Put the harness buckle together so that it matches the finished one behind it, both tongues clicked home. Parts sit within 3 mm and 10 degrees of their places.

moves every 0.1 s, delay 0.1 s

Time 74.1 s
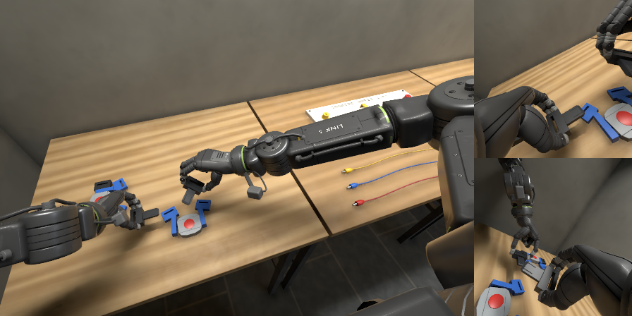C549 R478609328449586496415452522035t513516604i520564605m506564605r492536547l482535543e587553318 L443621315530595509529500404036t514486604i520437605m506437605r492464547l482465543e378554248

B498499500
L500500499 B491492500
Lt501474493i499513497 B480482500
B472475500
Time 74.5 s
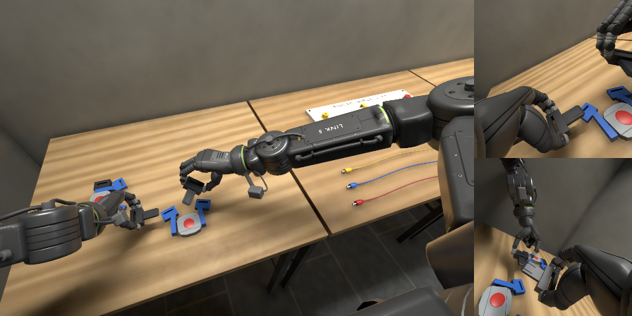C549 R478609328450586495415452521035t513516604i520564605m506564605r492536547l482535543e588553317 L444622314531595509529500404036t514486604i520437605m506437605r492464547l482465543e379554247

B472475500
B480483500
R497501502
hold
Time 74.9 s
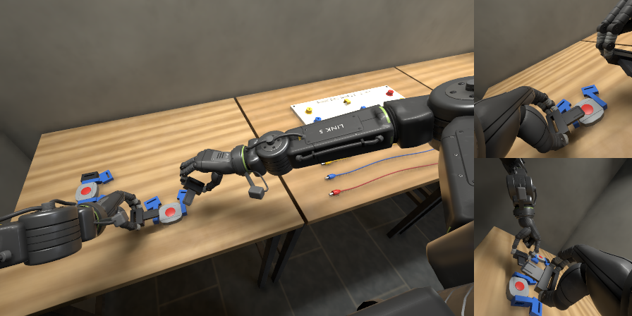C548 R476608326449586496415451520035t513516604i520564605m506564605r492536547l482535543e583553317 L441620313529595510529500404036t513486604i520437605m506437605r492464547l482465543e374554247

hold
hold
hold
hold
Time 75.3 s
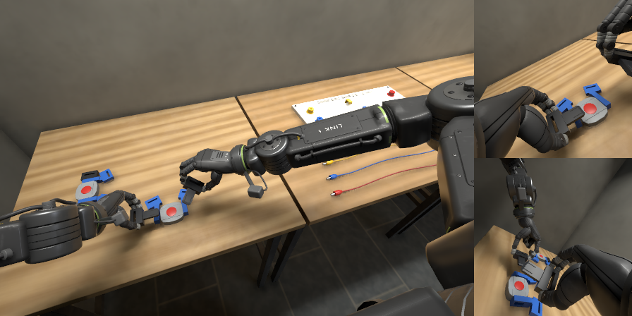C549 R474611327450586495415452521035t513516604i520564605m506564605r492536547l482535543e584554316 L440623313531595509530499404036t513486604i520437605m506437605r492464547l482465543e376556246

hold
hold
hold
hold
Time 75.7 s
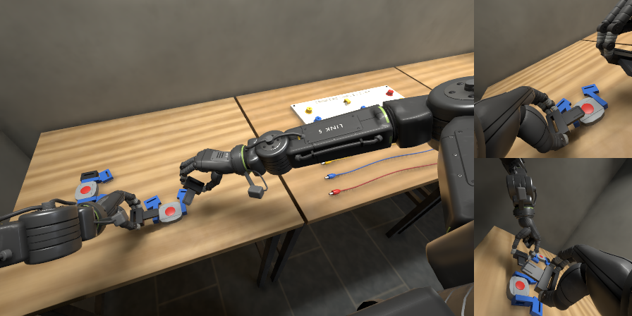C548 R475608327450586495415451521035t513516604i520564605m506564605r492536547l482535543e584552317 L440621314530595509530500404036t513486604i520437605m506437605r492464547l482465543e375554246

hold
R500499500500501500500
R499500501499503500500 L499500500
R498500502498505500500 L498501500
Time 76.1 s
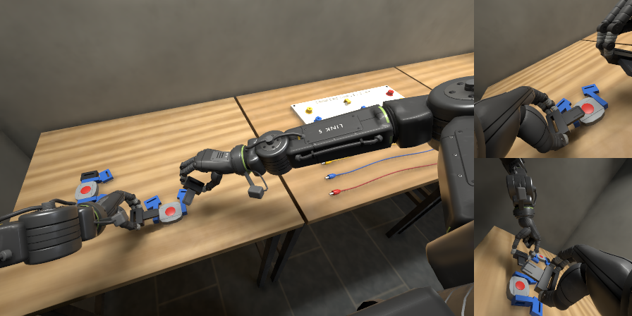C548 R475608327450586495415451521035t513516604i520564605m506564605r492536547l482535543e584552317 L440621313530595509529500404036t513486604i520437605m506437605r492464547l482465543e375554246

R497500502497506500500 Lt500474493
R497500502497507500500 L497501499
R496500503496508500500 L497501499
R496500504496509500500 L496501500
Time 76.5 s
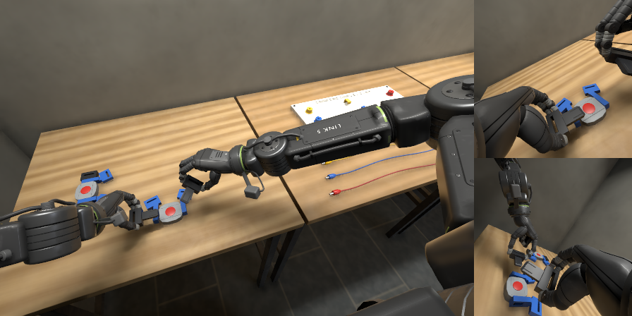C548 R474609328449586496416452527035t513516604i520564605m506564605r492536547l482535543e583552317 L440622314530595509530500404036t511486604i520437605m506437605r492464547l482465543e375554246

R496500504496510500500 L496502500
R496500505495512500500 L495502500t503474493
R495500506495513500500 L495502500
R496501506495513500500 L494502500501500500500
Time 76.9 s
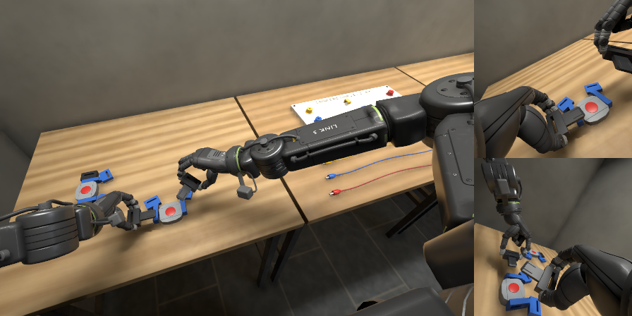C548 R472609330449586497420454538035t513516604i520564605m506564605r492536547l482535543e582552318 L438622314530595509529500404036t511486604i520437605m506437605r492464547l482465543e375554245

R497502506495513499500 L494502500
R498504505494514498500 L494502500
R499505504493515497500 L494502500
R500506504493515497500 L494502500
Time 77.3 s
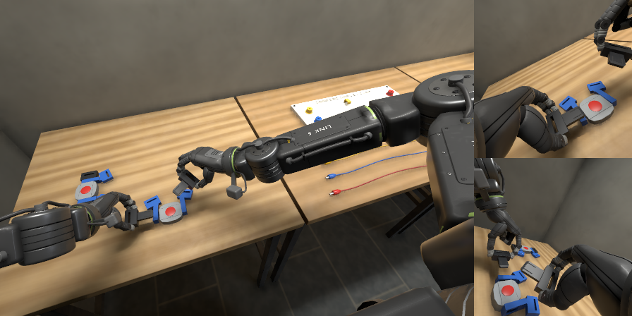C548 R471609332449586499426457552035t513516604i520564605m506564605r492536547l482535543e579552319 L436623314530595510529500404036t511486604i520437605m506437605r492464547l482465543e374555243

R501506504493515497500e488493505 L494502499
R502507505493515496500 L493503499t504474493
R503508504493515495500 L493503500
R505509501493515494500 L494504500
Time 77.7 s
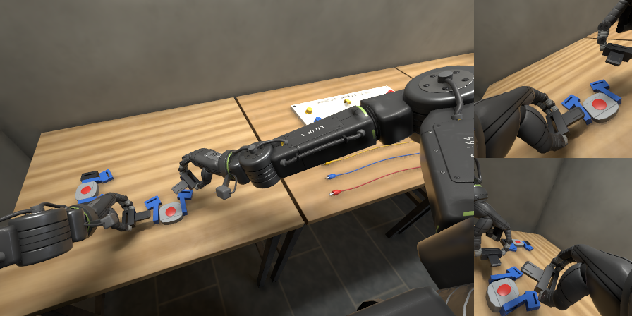C548 R471612334452588500435464567035t513516604i520564605m506564605r492536547l482535543e576550320 L434624314530595510529501404036t512486604i520437605m506437605r492464547l482465543e374555242

R507510500493515494500 L495504500
R507510499494515493500 L496505500
R508511498494514493500 L497505500501500500500
R508511497494514492500 L498505500
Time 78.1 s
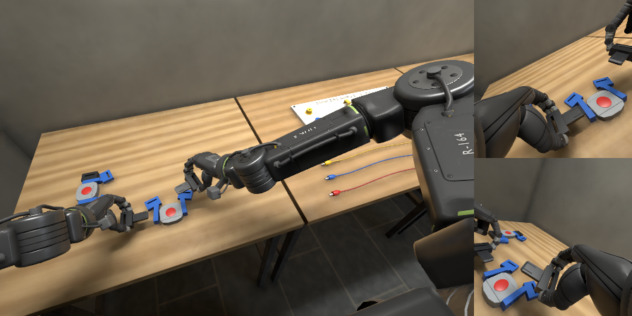C548 R473616334458591501445474579035t513516604i520564605m506564605r492536547l482535543e572550322 L432626314530595510530500404036t513486604i520437605m506437605r492464547l482465543e374556241

R509511497493513492500 L498505500
R511511496494512492500 L499506499
R512510495494512491500e487492503 L499506499
R512510494495511491500 L500506499
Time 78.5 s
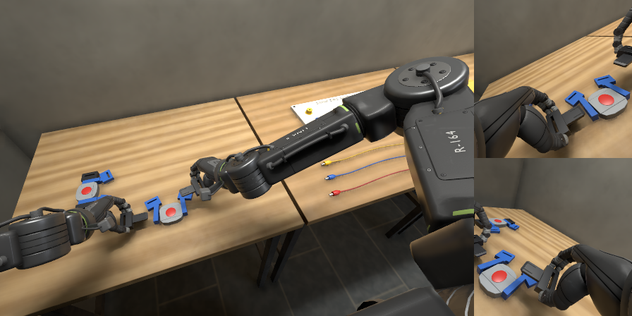C548 R476620334466594500455484588035t513516604i520564605m506564605r492536547l482535543e569549323 L432628315530595510529501404036t513486604i520437605m506437605r492464547l482465543e374557241

R512509494495511491500 L500505500
R511510494495510492500 L501505500
R510510495495509493500 L501505500
R506513495496507494500m499482493 L502505500
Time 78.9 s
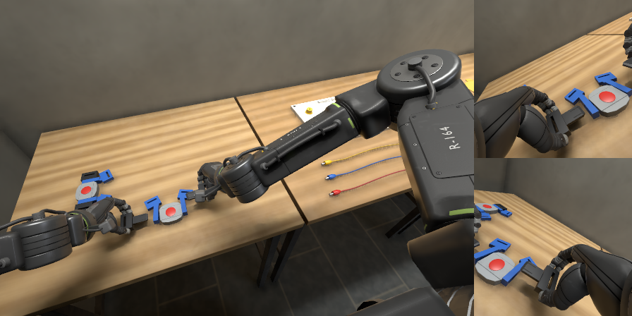C548 R480623332474597498465493593035t513516604i520564605m506564605r492536547l482535543e566547324 L431630315530595511529501404036t513486604i520437605m506437605r492464547l482465543e374558241

R502515495 L502504499
R499517496 L501504500
R498518497e489511502 L501503500
R498516497500501499500 L501503500
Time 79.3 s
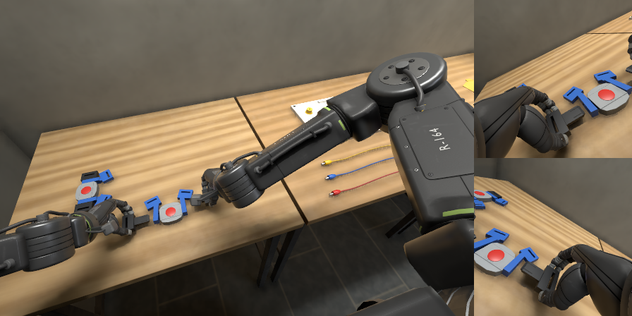C548 R481627331479598496470498595035t513516604i520564605m505564605r492536547l482535543e563549324 L432632315530595510529501404036t513486604i520437605m506437605r492464547l482465543e374559242

R499514497 L501502499
R499508498 L501501499
R500504499500500500500
hold
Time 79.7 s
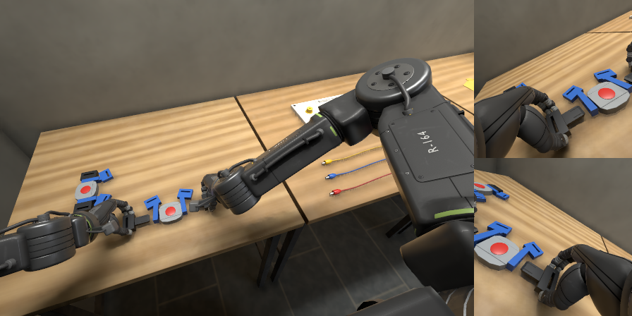C548 R480631330480598496471498596035t513516604i520564605m505564605r492536547l482535543e560551325 L432632315530595510529501404036t513486604i520437605m506437605r492464547l482465543e374559242

hold
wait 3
L502499500
R502499500
hold
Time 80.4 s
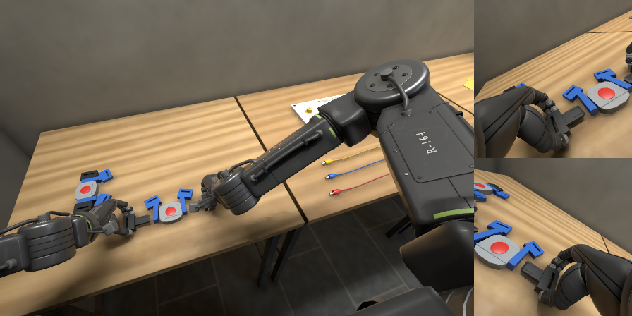C548 R480632330480598496471498596035t513516604i520564605m505564605r492536547l482535543e560551325 L432632315530595510529501404036t513486604i520437605m506437605r492464547l482465543e374559242

hold
L501500499
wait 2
R500500499
hold
R499500499 L502500500
R498500499500500501500 L503500500500499501500e502497507
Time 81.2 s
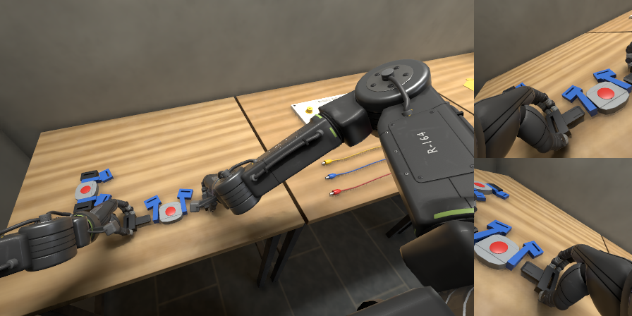C548 R481632330480598496471498596035t513516604i520564605m505564605r492536547l482535543e560551325 L432632315530595510529501404036t513486604i520437605m506437605r492464547l482465543e374559242

R498500498 L503500500
R498500498499499501500 L504500500
R498500498 L504500501500499501500
R497500498 L504500501
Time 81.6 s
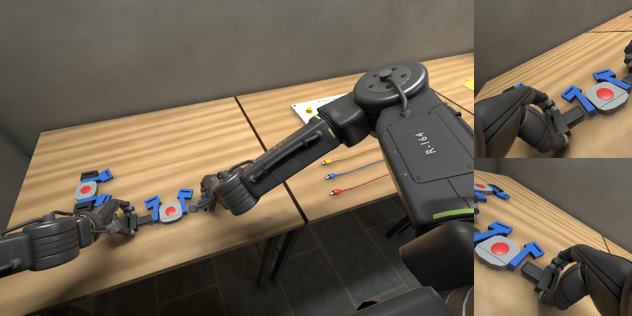C548 R480632330479598495471498596035t513516604i520564605m505564605r492536547l482535543e560552325 L433632315530595511530501405036t513486604i520437605m506437605r492464547l482465543e375559244

R496500498 L504499501
R496500498500500501500 L505499501
R496500498t502534487 L505499501
R497500498 L505499500
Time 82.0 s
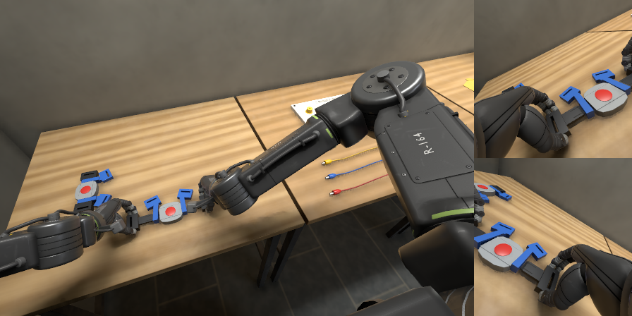C548 R478632330479598495470499595035t513516604i520564605m505564605r492536547l482535543e559552325 L434633316529595511531501405036t513486604i520437605m506437605r492464547l482465543e375559245

R497500498 L505499500t501474493
R497500498 L505500500
R497500498
R498500498 L504500500
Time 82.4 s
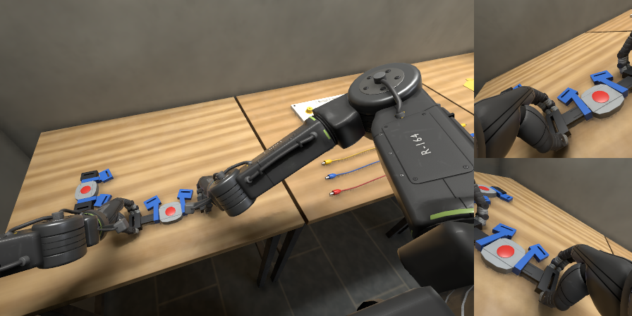C548 R477632329478597495470499595035t511515604i520563605m505564605r492536547l482535543e558553325 L435633316529595511531501405036t512486604i520437605m506437605r492464547l482465543e376560246

R498500498 L504500500
R498500498 L504500500
R498500498 L504500500
R498500498
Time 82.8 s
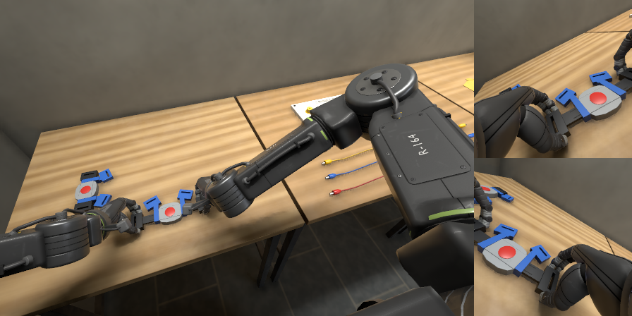C548 R476633329478597495470499595035t511515604i520563605m505564605r492536547l482535543e557553325 L436633316529595511531501405036t512486604i520437605m506437605r492464547l482465543e376560247

hold
hold
hold
Rt505535487i499482496
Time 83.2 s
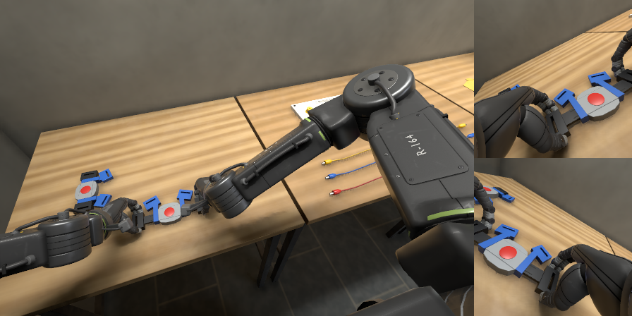C548 R476633329478597495470499595035t511515604i520563605m505564605r492536547l482535543e556553325 L437633317529595511531501405036t512486604i520437605m506437605r492464547l482465543e376560248

Lt503474493
hold
hold
hold
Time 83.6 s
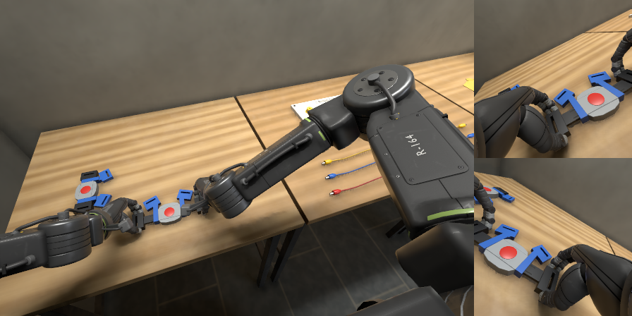C548 R476633329478597495470499595035t512515604i520563605m505564605r492536547l482535543e556553325 L437633317529595511531501405036t512486604i520437605m506437605r492464547l482465543e376560248

R501499499500501500500 L501499500
hold
R501499499500502500500 L501499500499501500500
R500500498500502500500 L501499500
R500500498500503500500 L500499500
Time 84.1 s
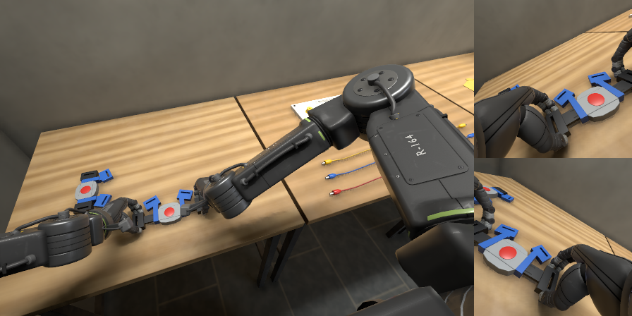C548 R476633329478597495471499596035t512515604i521563605m505564605r492536547l482535543e556554325 L437633317529595511531501405036t512486604i520437605m506437605r492464547l482465543e376560248

R500499498 L501498500499501500500
R500499498500503501500 L501498501499502500500
R500499497500503501500
R500500497500503501500 L502499501
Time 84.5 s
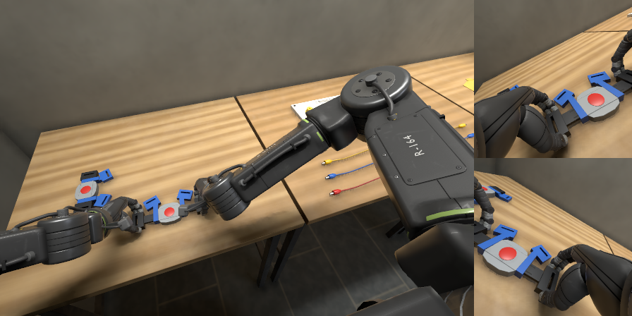C548 R475633328478597495474499597035t512515604i521563605m505564605r492536547l482535543e555554325 L437633317529595509529500404036t512486604i520437605m506437605r492464547l482465543e377559248

R500500497
R499499497500502500500 L503500500
R497499497 L504500500
R496499497e492497501 L504499501
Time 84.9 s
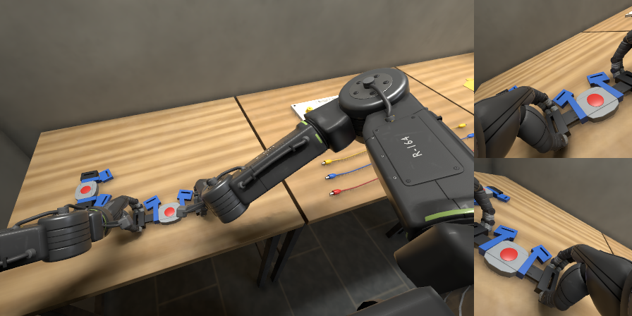C548 R475633328477597496477499597035t512515604i521563605m505564605r492536547l482535543e555555325 L437633317529595508528500404036t512486604i520437605m506437605r492464547l482465543e377559249

L504499501
R497499498
Lt504474493
Rt505535487i497482495 L502499499
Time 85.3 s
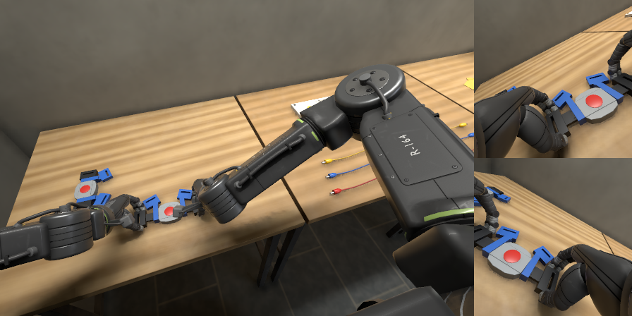C548 R474635327477597496477499597035t512515604i521563605m505564605r492536547l482535543e553556326 L439634318529595508529500404036t512486604i520437605m506437605r492464547l482465543e378562249

hold
hold
L501500499500500499500
hold
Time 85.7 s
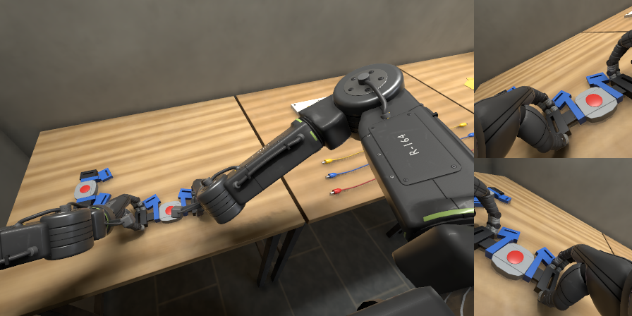C548 R474634327477597496477499597035t513515604i519563605m505563605r492536547l482535543e553556326 L439634318529595508529500404036t514486604i520437605m506437605r492464547l482465543e378562250

hold
L500499499500501500500
L500499500500502500500
hold
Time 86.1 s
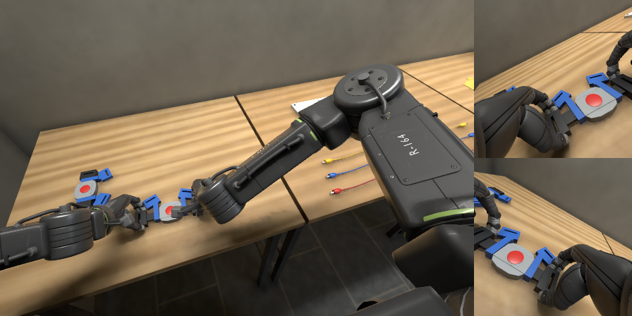C548 R474634327477597496477499597035t514515604i519563605m505563605r492536547l482535543e553556326 L439634318530595508529499404036t514486604i520437605m506437605r492464547l482465543e378562249

L501499500501502499500t501474493i499512497
L501500500501503499500
hold
L501499500500503499500
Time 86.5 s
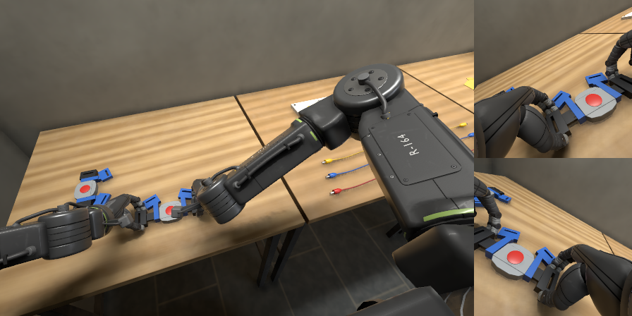C548 R474634327477597496477499597035t514515604i519563605m505563605r492536547l482535543e553556326 L439634318531595508526499404036t513486604i520437605m506437605r492464547l482465543e377562249

L502499500
Rt502535487 L503499500
hold
hold
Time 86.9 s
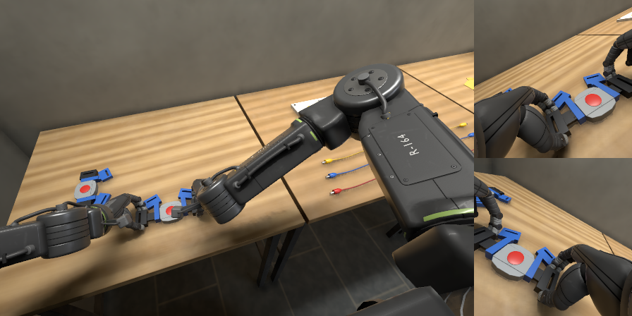C548 R474634327477597496477499597035t513515604i519563605m505563605r492536547l482535543e553556326 L439634318532594507524499403036t513486604i520437605m506437605r492464547l482465543e377561249

L502499500
hold
hold
hold
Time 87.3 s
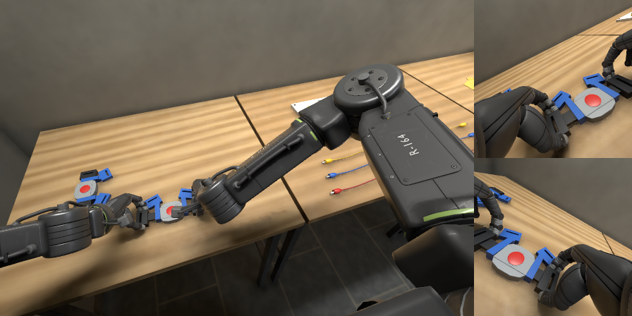C548 R474634327477597496477499597035t513515604i519563605m505563605r492536547l482535543e553556326 L440634318532594507524499403036t513486604i520437605m506437605r492464547l482465543e378561249

Rt502529491i499485497m500486495 Lt501479495i499510498m499511496
Rt500512498i500494499m500495498 Lt500492499i500504500m500504499
Rt500499500i500501500m500501500 Lt500501500i500499500m500499500
Rt500499500i500501500m500501500 Lt500501500i500499500m500499500
Rt500499500i500502500m500501500 Lt500501500i500498500m500498500
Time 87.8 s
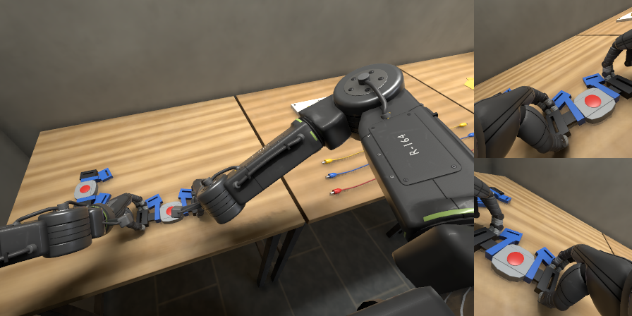C548 R474634327477597496477499597038t512514605i519564605m505564605r492536547l482535543e553556326 L440634318532594507524499403039t512488605i520437605m506437605r492464547l482465543e378561249

Rt500499500i500502500m500502500 Lt500501500i500498500m500498500
Rt500495500i500505500m500504500r500500501l500500501 Lt500504500i500496500m500496500
Rt500496500i500505500m500504500r500499503l500499503
Rt500498500i501503500r500497504 Lt500502500i500499500m500499500r500500502l500502502
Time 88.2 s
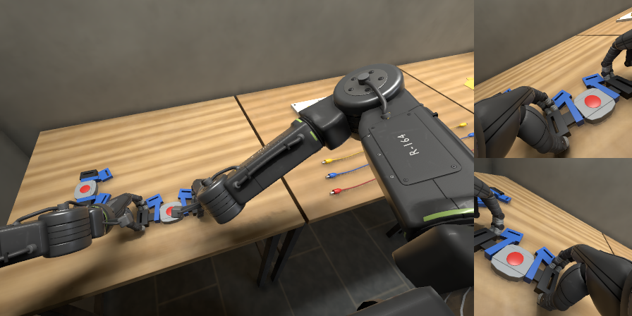C548 R474634327477597496477499597043t512511605i519567605m505567605r492536547l482535543e553556326 L440634318532594507524499403044t512490605i520434605m506434605r492464547l482465543e378561249

Rt500501500m500499501r500499505l501498504 Lt500499500r500500503l500501504
Rl500499502 Ll500501504
Rr500500502 Lr500502504
Rt500501500m500499500r500500502l500500501 Lt500499500r500501502l501501502
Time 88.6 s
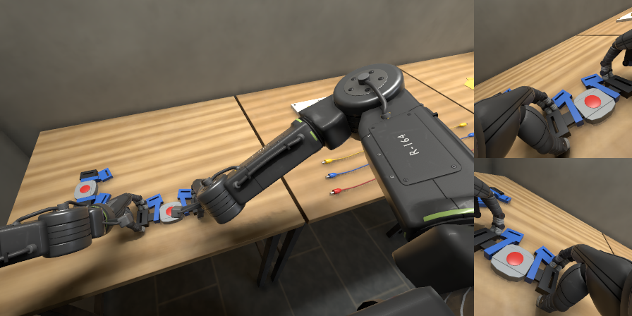C548 R474634327477597496477499597047t512510605i520570605m505569606r492534552l482533547e553556326 L440634318532594507524499403046t512491605i520432605m506432605r492464550l482467546e378561249

Rr500500503l501500503 Lr500500502l500500501
Rr500500502 Lr500500502l500500501
hold
L501500498
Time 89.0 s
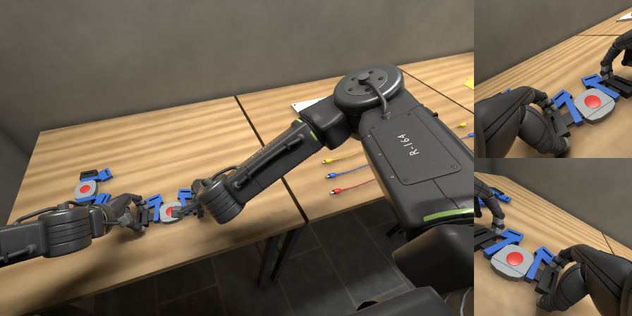C548 R474634327477597496477499597046t512510605i520570605m505568606r492534555l482533550e553556326 L440634318532594507524499403045t512491605i520433605m506432605r492465553l482467548e378561249

L501499497r500501500
L501499496r500501500
L502499496t500499500r500501501l501500501
L502500496
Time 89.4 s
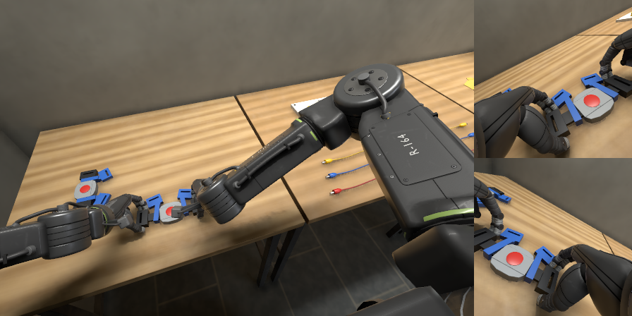C548 R474634327477597496477499597046t512510605i520570605m505568606r492534555l482533550e553556326 L440634318532594507524499403045t512491605i520433605m506432605r492466554l482467548e377562249

L502500496r500500501l500500501
R501500500 Ll500500501
R501499501
R502499502 L501499499
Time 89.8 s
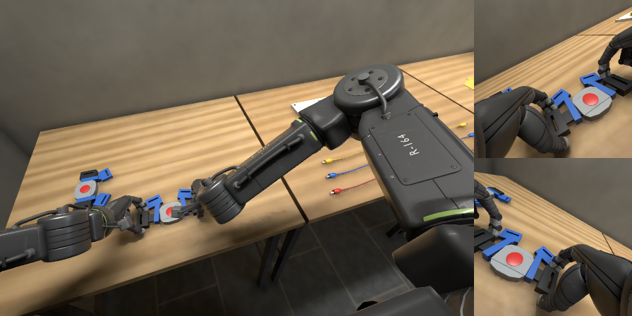C548 R474634327477597496477499597046t512510605i520570605m505568606r492534555l482533550e553556326 L440635317532594507524499403045t512490605i520433605m506432605r492466555l482467550e377562248

R503499502 L500499500i500499500
R504499502i500499500 L497499500
R506500502i500498500 L495499499
R508500502 L492499498
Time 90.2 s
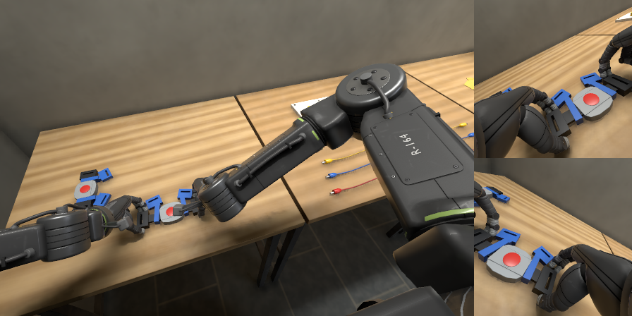C548 R475634328477597496477499597046t512510605i520570605m505568606r492534555l482533550e554556326 L440634317532594507524499403045t512490605i520432605m506432605r492466555l482467550e377562248

R510500502 L489499497
R512499503 L487499496
R512498503 L487500495500500501500
R511499501500498499500 L490500493500498504500
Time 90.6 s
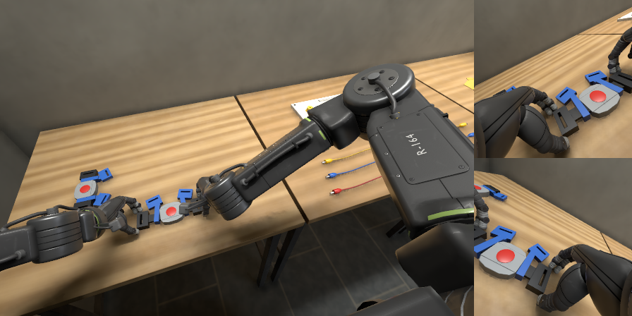C548 R478634329477597496477499597045t512510605i520568605m505568606r492534555l482533550e556556326 L436634316532594507524499403045t512490605i520432605m506432605r492466555l482467550e376561245

R509499499500496499500 L494501492499496508500
R508500498499494498500 L497501491498494510500
R507501498499494498500 L499500493498494510500
R505501498 L500500495e504498510
